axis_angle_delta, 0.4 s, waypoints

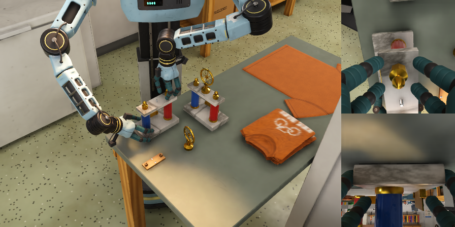R 351 -126 31, -41 67 -62, -85 -53 0, 91, tips 19 -53 131, 19 55 131, -19 43 132, -19 -42 132. L 294 -16 159, 0 0 -100, 89 46 0, 32, tips 19 24 131, 19 -24 131, -19 -24 131, -19 24 131. Base. Camera 1320 -154 985, -73 11 -67, 15 99 0

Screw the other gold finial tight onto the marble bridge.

right position: 0.0 0.1 0.0; rotation: 0.04 -0.06 -1.00 0.3; gripper: 7.5; thumb: 0.0 1.7 0.0; index: 0.0 -2.7 0.0; middle: 0.0 -1.4 -0.1; ring: 0.0 1.2 -0.1
left position: 1.5 -1.0 -0.4; rotation: 0.01 0.01 1.00 20.2; gripper: 2.9; thumb: 0.0 -0.1 0.0; index: 0.0 0.1 0.0; middle: 0.0 0.1 0.0; ring: 0.0 0.0 0.0
base: 0.0 0.0 0.0
